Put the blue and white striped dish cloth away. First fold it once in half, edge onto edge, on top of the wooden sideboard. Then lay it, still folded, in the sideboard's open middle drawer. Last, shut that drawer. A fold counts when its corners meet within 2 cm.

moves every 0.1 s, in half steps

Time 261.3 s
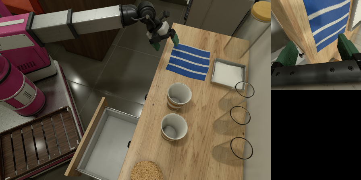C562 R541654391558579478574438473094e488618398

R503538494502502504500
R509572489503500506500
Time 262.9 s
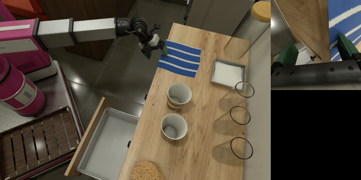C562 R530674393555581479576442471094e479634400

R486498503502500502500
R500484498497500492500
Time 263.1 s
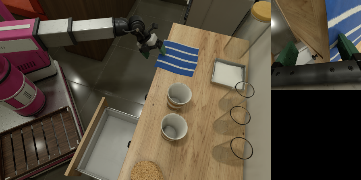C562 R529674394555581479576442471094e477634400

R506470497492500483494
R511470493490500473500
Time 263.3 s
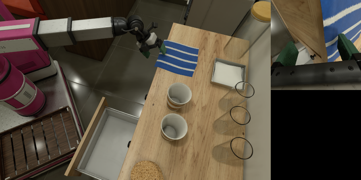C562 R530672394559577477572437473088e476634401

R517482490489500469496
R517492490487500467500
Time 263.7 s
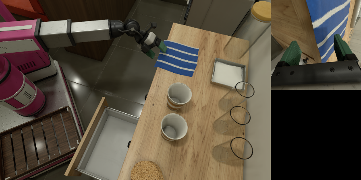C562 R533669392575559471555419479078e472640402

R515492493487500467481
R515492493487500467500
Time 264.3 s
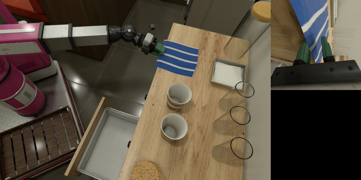C562 R536665391589532466530405489020e468648403

R492498501500500498480
R492510501
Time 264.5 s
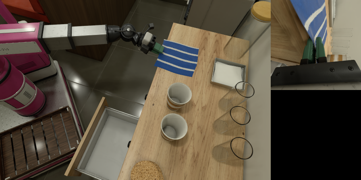C562 R535665392589531466529405489002e467648404

R492510501
hold
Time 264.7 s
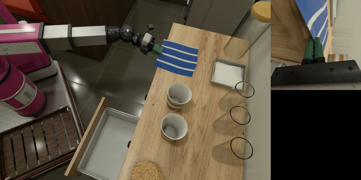C562 R535666392589531466529405489002e467649404

hold
hold
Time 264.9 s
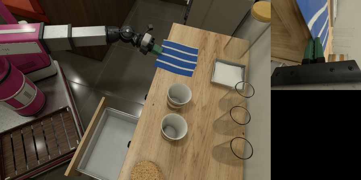C562 R535667392589531466529405489002e466649404

R509490493505500514500
R519482490510500527500
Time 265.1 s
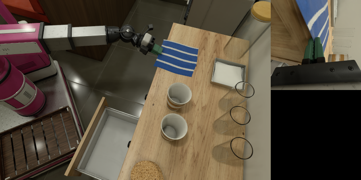C562 R535666391588534467532406488002e467648403

R523478490513500535500
R523478490513500537500
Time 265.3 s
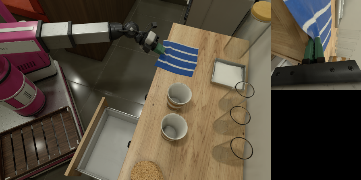C562 R538664391583546468543411484002e472641402

R523482488515500537500
R525484488515500535500
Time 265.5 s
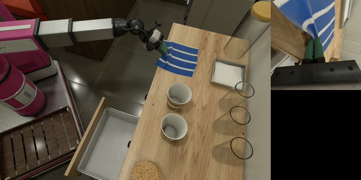C562 R540663390576558471555419479002e478634400

R527486488513500535500
R531490485513500535500
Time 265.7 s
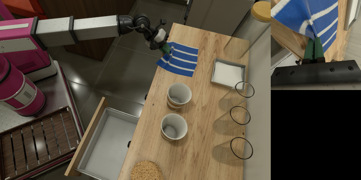C562 R543661389568569474564427476002e485629398

R533490485515500535500
R531490485515500537500
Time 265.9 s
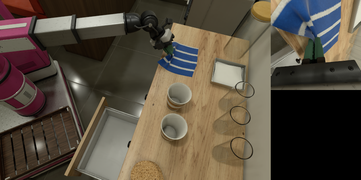C562 R547661387559578478573437472002e493624395

R531492485513500537500
R531492485513500535500
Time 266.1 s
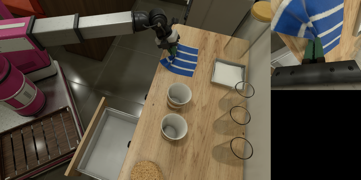C562 R550660386548586482580449470002e501620392

R531494485513500535500
R531496485513500535500
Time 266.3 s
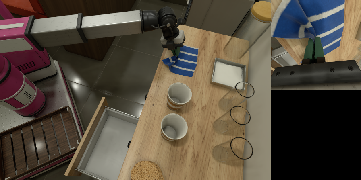C562 R553660385537592486586461468002e510617389

R531496485513500535500
R529496485515500535500
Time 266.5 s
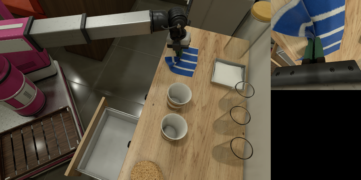C562 R556660383525596491590473466002e519615386

R529498485515500537500
R531500487513500537500
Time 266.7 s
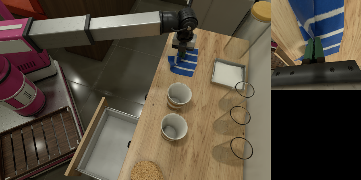C562 R559660382512599496593487465002e528613383

R533500485511500533500
R533500485511500529500
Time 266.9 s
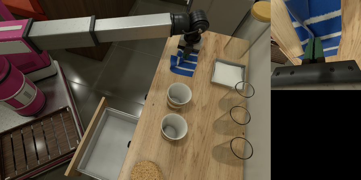C562 R563660381500600500594500465002e538613380

R533504485513500529500
R531508485510500527500
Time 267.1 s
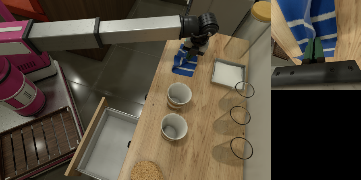C562 R566661379490599504593511465002e546614377

R529512487510500525500
R523512490508500521500
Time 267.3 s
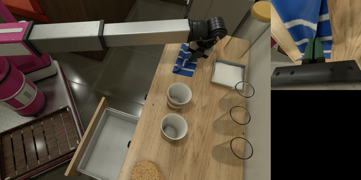C562 R570662378480598507592521466002e554616374

R513508493505500514500
R502500496503500506528
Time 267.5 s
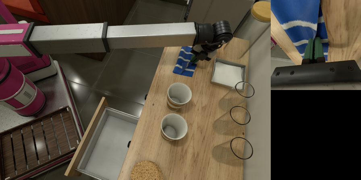C562 R572664378475596509590527466002e559618373

R498496498
hold
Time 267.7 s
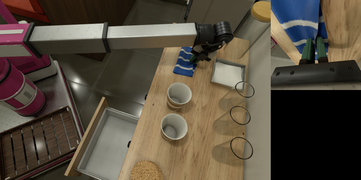C562 R571664377474596510590528466009e559618372

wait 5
R498496500
hold
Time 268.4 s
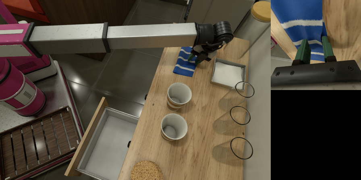C562 R571664378474596510590527466030e559618373

hold
hold
R515480493500500496500
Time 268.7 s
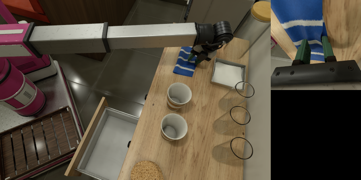C562 R571663378474596510590527466030e559618373

R527458488497500492500
R513432491492500481500
